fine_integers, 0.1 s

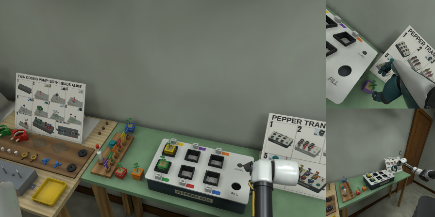R 513 -576 120, 0 1 -100, 97 -24 0, 53, tips 15 13 124, 23 81 125, 6 81 125, -10 40 66, -21 39 60. Base. Camera -128 -264 997, 78 6 -63, 3 -100 -6
51277,-57636,12044,-24694,-19350,-113,5276,1517,1291,12430,2347,8056,12505,615,8079,12506,-1011,3984,6614,-2127,3919,5952,0,0,0

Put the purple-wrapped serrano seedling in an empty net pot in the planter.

51150,-57911,10809,-24788,-19355,11,5270,1533,1297,12432,2342,8001,12501,616,8065,12505,-1017,3975,6614,-2096,3924,5957,-9,-3,-2
